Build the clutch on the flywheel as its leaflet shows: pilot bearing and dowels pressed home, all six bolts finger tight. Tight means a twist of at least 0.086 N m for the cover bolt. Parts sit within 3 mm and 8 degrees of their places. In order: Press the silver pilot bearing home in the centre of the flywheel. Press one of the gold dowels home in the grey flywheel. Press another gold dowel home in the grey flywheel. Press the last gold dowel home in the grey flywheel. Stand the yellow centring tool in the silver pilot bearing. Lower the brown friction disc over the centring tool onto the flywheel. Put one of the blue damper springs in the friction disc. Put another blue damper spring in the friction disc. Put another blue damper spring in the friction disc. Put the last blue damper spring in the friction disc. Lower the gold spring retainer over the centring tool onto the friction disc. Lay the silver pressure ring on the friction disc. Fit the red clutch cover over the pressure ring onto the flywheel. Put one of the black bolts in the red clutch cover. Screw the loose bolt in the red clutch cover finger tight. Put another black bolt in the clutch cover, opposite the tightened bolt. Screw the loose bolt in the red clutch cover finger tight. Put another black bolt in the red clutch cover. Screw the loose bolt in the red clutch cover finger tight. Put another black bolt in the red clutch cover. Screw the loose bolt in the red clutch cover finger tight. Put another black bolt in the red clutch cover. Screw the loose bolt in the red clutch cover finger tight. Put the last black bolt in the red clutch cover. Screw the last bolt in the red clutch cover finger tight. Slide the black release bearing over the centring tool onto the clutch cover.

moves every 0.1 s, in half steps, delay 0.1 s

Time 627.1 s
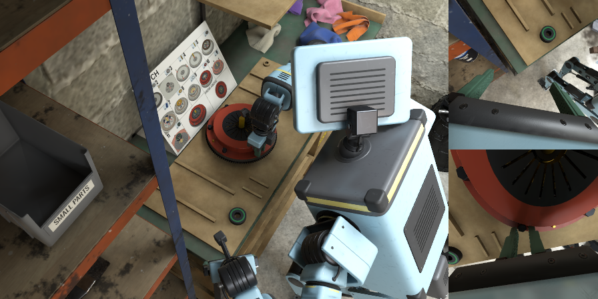C555 R529794452500600500553500585021e576741514 L502773347491588547598499520110e545767269

hold
R500498500500500500479
hold
hold
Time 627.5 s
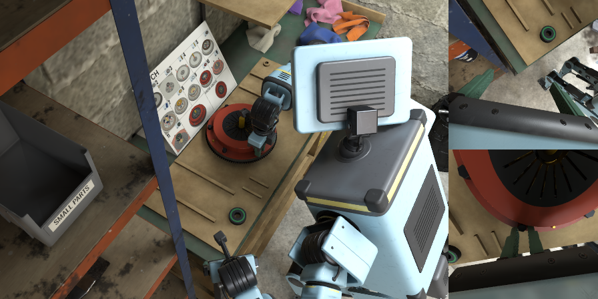C555 R529794452500600500552500585014e576741514 L502773347491588547598499520110e545767269

hold
R498500500500516500500
R498500498500544500500
R496500499500566500500
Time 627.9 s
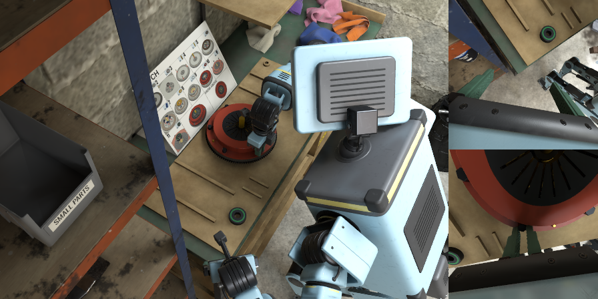C555 R529794452500600500560500580014e576741514 L502773347491588547598499520110e545767269

R496500499500572500500e499484494
R496500499500574500500
R496498501500574500500
R496500501500572500500
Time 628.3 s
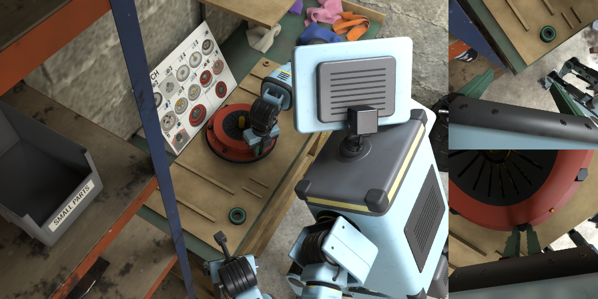C555 R528794451500600500592500539014e576739513 L502773347491588547598499520110e545766269

R496500501502568500500
R498500502502550500500
R500500502500524500500
R500500502500506500514
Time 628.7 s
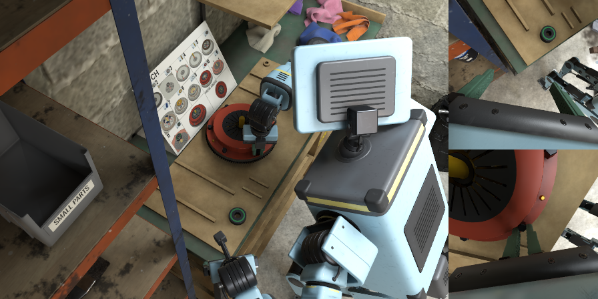C555 R527794451500600500600500498014e575738512 L502773347491588547598499520110e545766269

R500500502500500500507
R500500502
hold
hold
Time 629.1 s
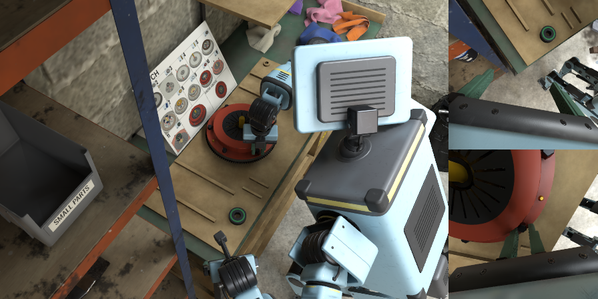C555 R528794452500600500600500497021e576738513 L502773347491588547598499520110e545766269

hold
R502500500500484500500
R504500499500456500500e500500500
R504500501500436500500e500502500
R502500502500428500500e500506502
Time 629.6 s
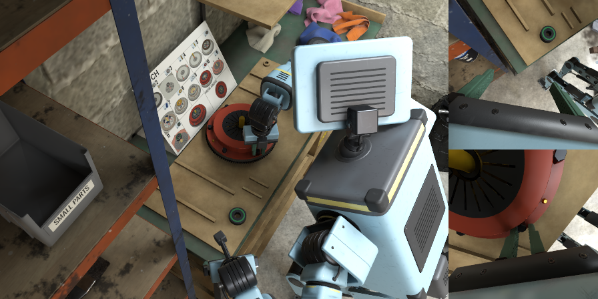C555 R528794452500600500598500517021e576738513 L502773347491588547598499520110e545766268

R503500504500426500500
R503500504500424500500
R503500504500428500500
R502500502500434500500
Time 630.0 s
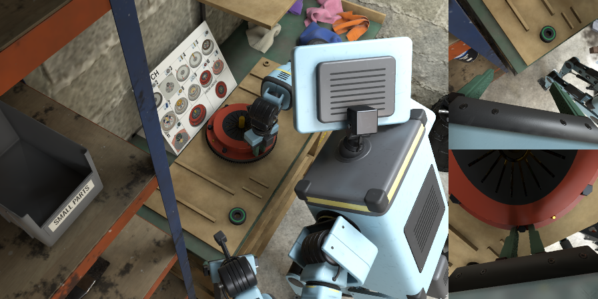C555 R529794452500600500575500566021e576740514 L502773347491588547598499520110e545767269

R502500502500450500500
R500500502500476500500
hold
R500500500
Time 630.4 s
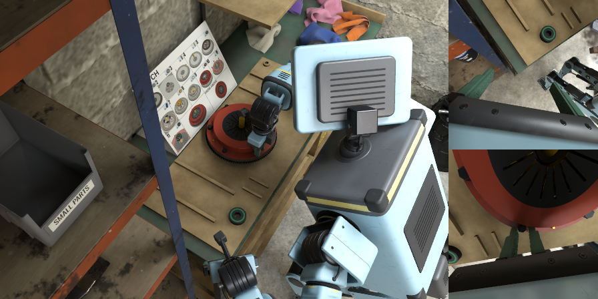C555 R529794453500600500553500585021e576742514 L502773347491588547598499520110e545767269

R500500500500500500479
hold
hold
hold
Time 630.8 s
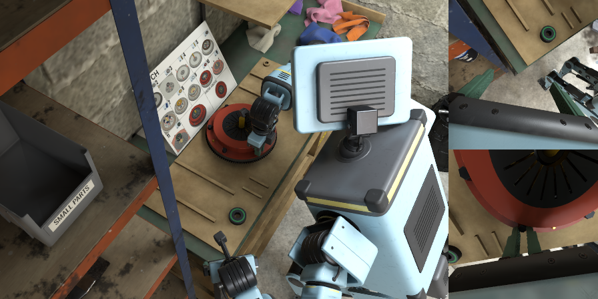C555 R529794452500600500553500585014e576742514 L502773347491588547598499520110e545767269

R500500500502506500500
R500500500502530500500e499488496
R500500498500556500500e499488496
R497500496500570500500e499488496
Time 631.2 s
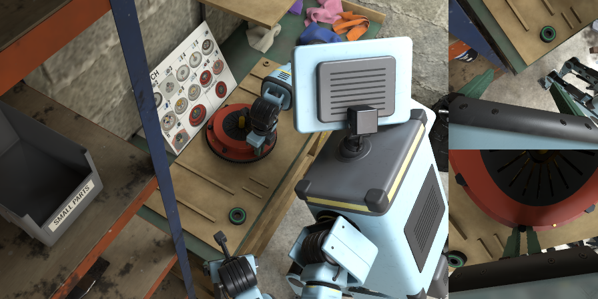C555 R529794452500600500564500577014e576741514 L502773347491588547598499520110e545766269

R497500496500574500500e499488496
R497500496500574500500e499488496
R498498498500572500500e499490496
R498498498500570500500e499490496
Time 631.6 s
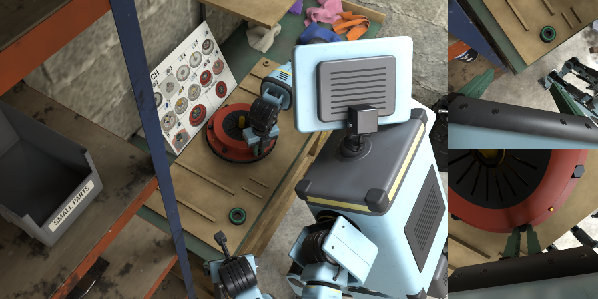C555 R528794452500600500595500532014e576738513 L502773347491588547598499520110e545766268

R498498498500562500500e499490496
R500498498500536500500
hold
R502498500500502500500
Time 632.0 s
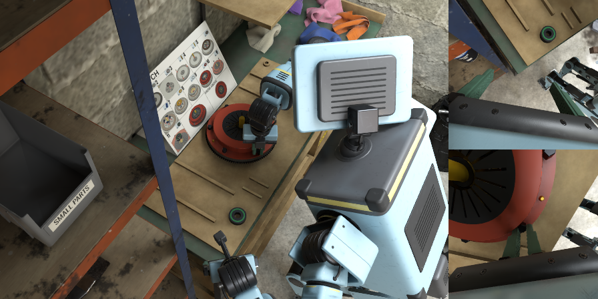C555 R527794452500600500600500497014e576737512 L502773347491588547598499520110e545766268

hold
hold
R502498500500498500514
R502498500500498500507
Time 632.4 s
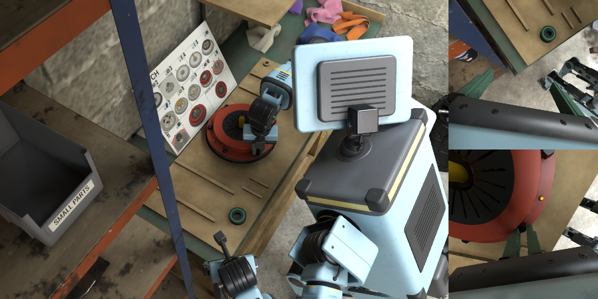C555 R527794452500600500600500496015e576737512 L502773347491588547598499520110e545766268

hold
hold
R500500500500484500500
R502500500500458500500
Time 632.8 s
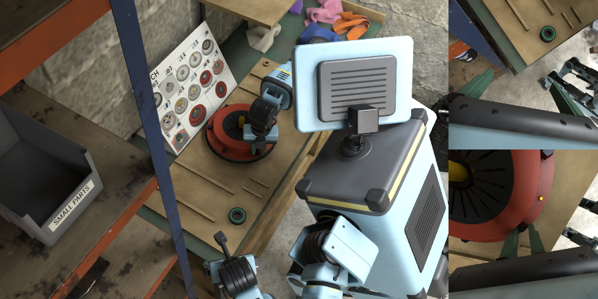C555 R528794452500600500600500501021e576737512 L502773347491588547598499520110e545766268

R502502502500436500500
R503502504500428500500
R505500503500424500500
R504500501500424500500e500508502
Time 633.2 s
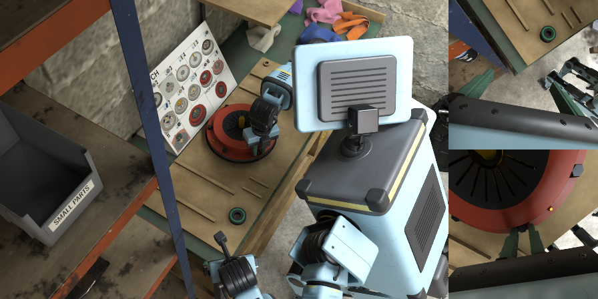C555 R528794452500600500590500543021e576739513 L502773347491588547598499520110e545766268

R502500502500428500500e500502500
R502500502500434500500
R502500502500452500500
R502500502502476500500
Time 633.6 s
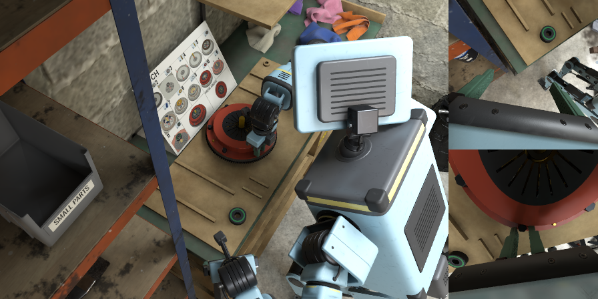C555 R529794452499600500558500582021e576740514 L502773347491588547598499520110e545766268

hold
R500500500500500500500
R500500500500500500479
hold
hold
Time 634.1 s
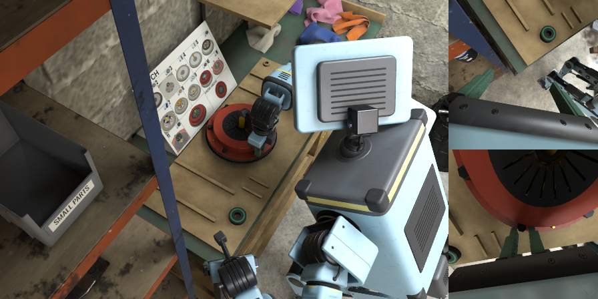C555 R529794452500600501553500585020e576741514 L502773347491588547598499520110e545766268

hold
R500500500500506500500
R500500500500530500500
R498500498500556500500
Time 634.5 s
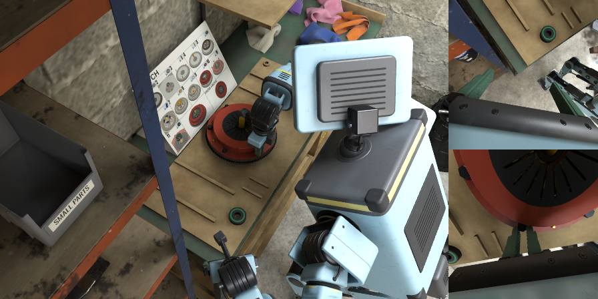C555 R529794452499600500554500584014e576741514 L502773347491588547598499520110e545766268

R498500498500570500500
R498500498500574500500e499486494
R496500499500574500500e499484494
R496502499500576500500e499488496
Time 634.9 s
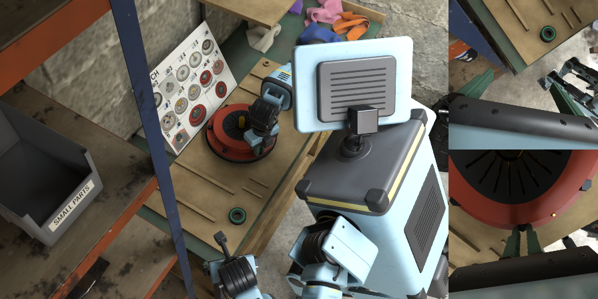C555 R529794452500600501586500551014e576739513 L502773347491588547598499520110e545766268

R496500501500572500500e499490496
R496500501500560500500e502492500
R498500500500536500500
R500500502500512500514
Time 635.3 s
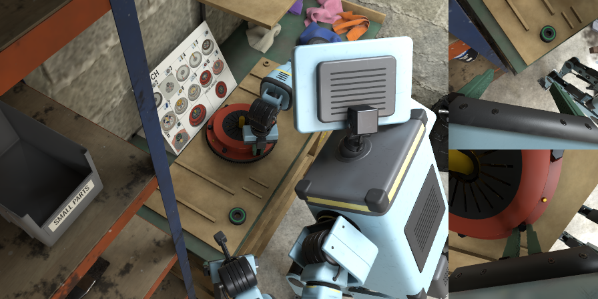C555 R528794452500600501600500502014e576737512 L502773347491588547598499520110e545766268

R500500502500502500507
R500500500
hold
R500500500500494500500
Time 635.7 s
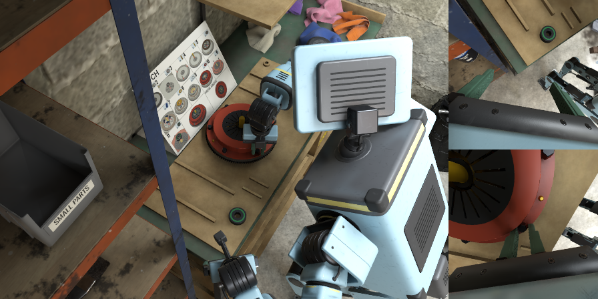C555 R528794452500600501600500497021e576737512 L502773347491588547598499520110e545766269

R502500500500470500500
R504498501500444500500
R504500501500430500500
R504500501500428500500
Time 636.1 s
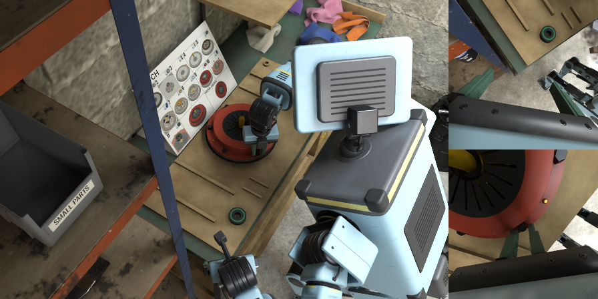C555 R528794452500600501598500518021e576738513 L502773347491588547598499520110e545766269

R504500501500426500500e503506505
R504500501500426500500e503502504
R503502504500432500500
R501502504500440498500
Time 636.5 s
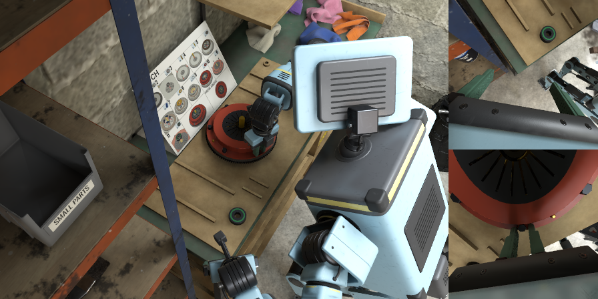C555 R529794452499600500575500566021e576740514 L502773347491588547598499520110e545766268

R500500502500462500500
R500498500500486500500
hold
hold
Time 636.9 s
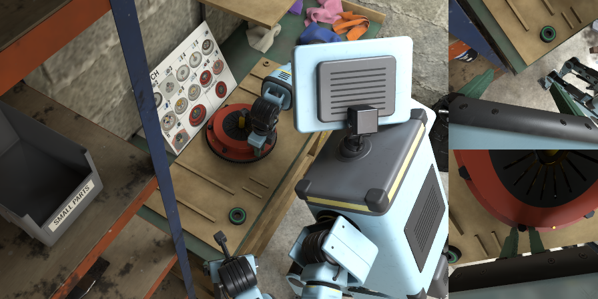C555 R529794452500600500552500585021e576741514 L502773347491588547598499520110e545766268

R500500500500500500479
hold
hold
hold
